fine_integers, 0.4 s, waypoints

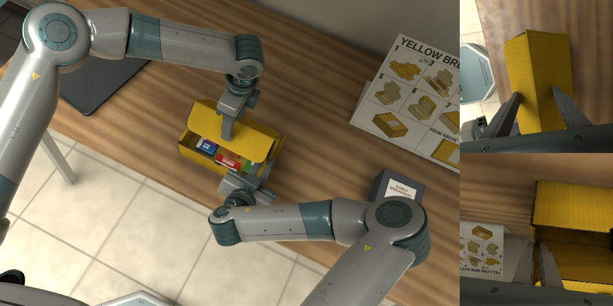R 643 -116 896, 91 -4 -42, 6 100 3, 12. L 662 -3 968, -1 0 -100, 100 -2 -1, 66. Base. Camera 150 -152 1861, 44 12 -89, 43 -90 9
64329,-11601,89602,759,20066,-72,1225,66249,-296,96760,-22442,-21932,81,6637,0,0,0

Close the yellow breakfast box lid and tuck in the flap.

61267,-12615,89402,114,20387,787,1220,66430,-210,95760,-22444,-22056,46,6599,27,23,3
